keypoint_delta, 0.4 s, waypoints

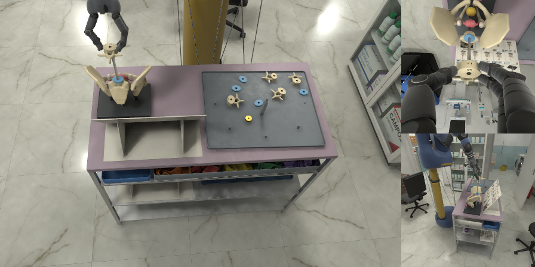R -275 893 887, 4 91 -41, 100 -1 8, 44, tips 0 -34 176, 15 31 178, -15 34 178. Base. Camera 2159, 5 86 51, 100 -6 0

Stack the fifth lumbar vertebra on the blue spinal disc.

R499592502515499500485499498t500511497i500491498m500491498 B500500500
